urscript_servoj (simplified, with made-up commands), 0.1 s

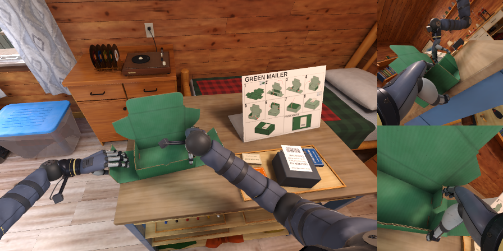R joints 25 19 -41 110 -2 -90 53, 536 -115 69, 10 -1 -99, 98 -19 10, 96, tips 15 -19 119, 21 113 120, 4 113 122, -12 114 118, -29 111 98. L joints 37 41 -54 61 143 -70 -115, 524 171 28, 13 -66 -74, 5 75 -66, 60, tips 15 -9 124, 21 -84 125, 4 -84 125, -12 -85 122, -28 -86 110. Torso joints 760. Base. Head -12 46. Camera 126 -17 633, 68 -15 -72, -22 -98 0
right: servoj([0.4370, 0.3389, -0.7156, 1.9231, -0.0401, -1.5621, 0.9208])
right: rq_move(0)
right: set_thumb([0.015, -0.019, 0.119])
right: set_index([0.021, 0.113, 0.120])
right: set_middle([0.004, 0.113, 0.122])
right: set_ring([-0.012, 0.114, 0.118])
right: set_little([-0.029, 0.111, 0.098])
left: servoj([0.6480, 0.7159, -0.9373, 1.0716, 2.5037, -1.2151, -2.0150])
left: rq_move(96)
left: set_thumb([0.015, -0.009, 0.124])
left: set_index([0.021, -0.084, 0.125])
left: set_middle([0.004, -0.084, 0.125])
left: set_ring([-0.012, -0.085, 0.122])
left: set_little([-0.028, -0.086, 0.110])
set_torso([0.760])
set_base([0.000, 0.000, 0.0000])
set_head([-0.2181, 0.8027])

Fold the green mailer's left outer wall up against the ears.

right: servoj([0.4408, 0.3315, -0.7123, 1.8940, -0.0066, -1.5751, 0.9072])
right: set_thumb([0.016, -0.017, 0.120])
right: set_index([0.021, 0.095, 0.126])
right: set_little([-0.028, 0.111, 0.098])
left: servoj([0.6289, 0.6847, -0.8959, 1.0779, 2.4518, -1.2044, -1.9897])
left: rq_move(97)
left: set_thumb([0.015, -0.010, 0.124])
left: set_ring([-0.013, -0.085, 0.122])
set_base([0.000, 0.000, -0.0004])
